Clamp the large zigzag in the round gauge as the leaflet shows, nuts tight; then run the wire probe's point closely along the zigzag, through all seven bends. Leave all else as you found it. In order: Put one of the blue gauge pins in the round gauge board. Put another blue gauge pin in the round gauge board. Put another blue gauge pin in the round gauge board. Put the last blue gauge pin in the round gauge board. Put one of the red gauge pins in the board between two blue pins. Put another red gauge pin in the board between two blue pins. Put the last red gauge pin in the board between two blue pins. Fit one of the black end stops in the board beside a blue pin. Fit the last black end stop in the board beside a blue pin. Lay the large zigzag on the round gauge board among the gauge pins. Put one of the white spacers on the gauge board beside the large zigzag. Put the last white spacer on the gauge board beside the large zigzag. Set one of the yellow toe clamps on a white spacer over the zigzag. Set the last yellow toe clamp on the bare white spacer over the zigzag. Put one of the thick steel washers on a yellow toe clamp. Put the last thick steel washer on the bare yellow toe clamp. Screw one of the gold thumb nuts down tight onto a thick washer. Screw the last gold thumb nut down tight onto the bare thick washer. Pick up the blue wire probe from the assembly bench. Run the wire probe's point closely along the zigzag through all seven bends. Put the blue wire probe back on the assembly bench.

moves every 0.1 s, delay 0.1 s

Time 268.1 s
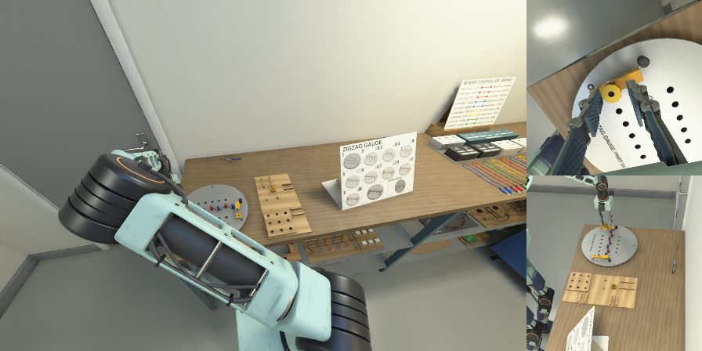C543 R413654358499600500478499598039e455543291

R500500500501448499500e507494508
R500500500500450499500
R500500500499449499500
R500500500500449500500
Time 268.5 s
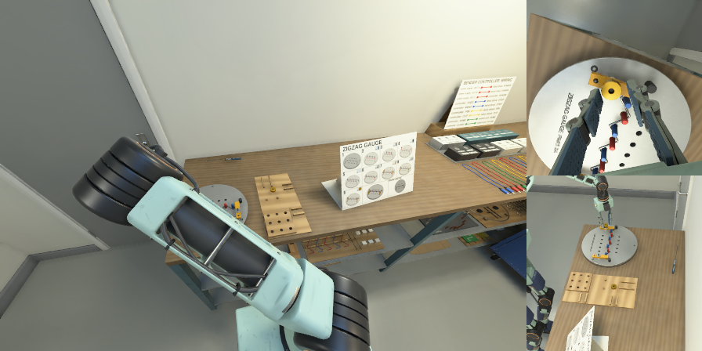C543 R413654358499600501421499561039e457541294

R500500500500449500500
R500500499500449499500
R500501500500449499500
R500501500500449500500e508496510
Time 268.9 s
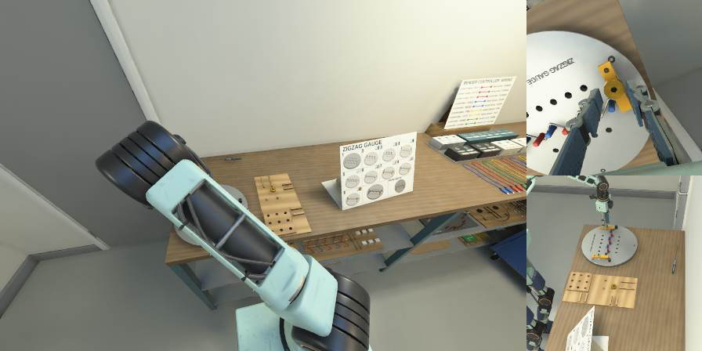C543 R413654358499600501401499487039e462538300

R501500500500449500500
R501500499500450499500
R500501500500450499500
R499501500500448499500
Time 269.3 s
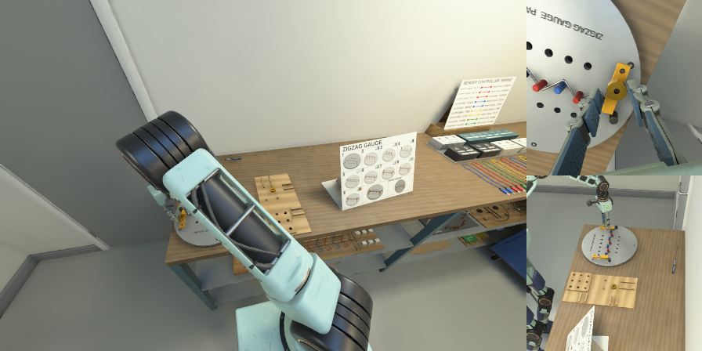C543 R413654358499600501438500421039e466537305

R500500500500449500500
R500500500500449500500
R500500499500449499500
R500500499500448499500e508501510
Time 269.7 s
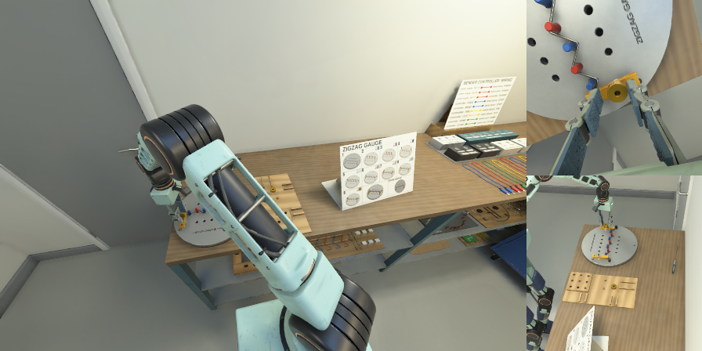C543 R413654358499600501512501401039e470536311

R500500500500449500500
R501500500500449500500
R501501500500451499500
R500501500500461499500
